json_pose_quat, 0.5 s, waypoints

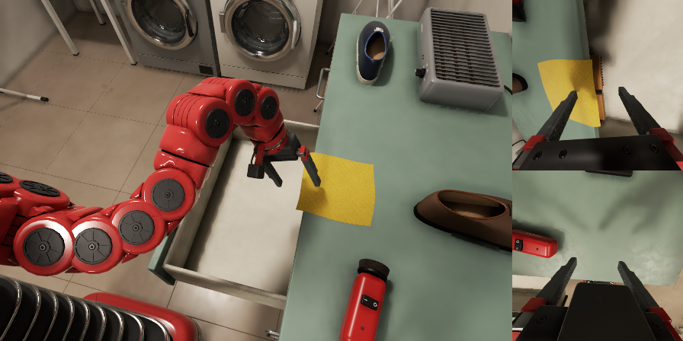R 666 89 291, 0 -1 -100, 0 -100 1, 80. L 513 506 186, 42 -1 -91, -91 0 -42, 80. Camera 522 161 770, -15 51 -85, 97 25 -2
{"right": {"position": [0.666, 0.089, 0.291], "rotation": [0.003, 1.000, -0.001, -0.002], "gripper": 0.080}, "left": {"position": [0.513, 0.506, 0.186], "rotation": [0.148, -0.688, 0.693, -0.156], "gripper": 0.080}}

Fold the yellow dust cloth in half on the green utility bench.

{"right": {"position": [0.667, 0.089, 0.292], "rotation": [0.002, 1.000, -0.001, -0.001]}, "left": {"position": [0.525, 0.519, 0.175], "rotation": [0.363, -0.607, 0.608, -0.361]}}
